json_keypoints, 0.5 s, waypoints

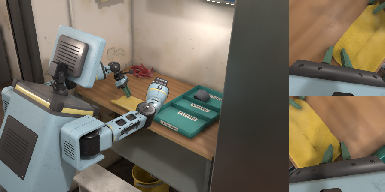R 724 -50 16, 19 42 -89, 88 -47 -3, 26. L 725 154 16, 19 -42 -89, -88 -47 4, 26. Base. Camera -555 -1113 969, 66 58 -47, 66 -75 0
{"right": {"points": [701.4, -100.9, 122.5, 703.8, -39.7, 16.8, 744.5, -61.3, 15.2]}, "left": {"points": [702.4, 205.1, 122.3, 704.3, 143.5, 16.8, 745.2, 165.0, 15.0]}, "base": [0.0, 0.0, 0.000]}

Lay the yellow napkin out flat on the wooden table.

{"right": {"points": [693.4, -96.1, 136.2, 695.8, -34.9, 30.4, 736.5, -56.5, 28.9]}, "left": {"points": [694.3, 200.2, 136.0, 695.8, 138.4, 30.6, 736.6, 159.9, 28.7]}, "base": [0.0, -0.1, 0.000]}
